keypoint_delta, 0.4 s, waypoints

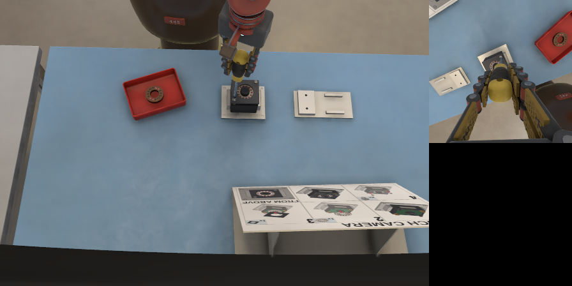R 66 792 481, 0 100 0, -92 0 38, 30. Base. Camera 1029, 1 94 35, 100 -1 0

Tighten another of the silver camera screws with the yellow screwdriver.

R500510499468499505533500496 B501500500
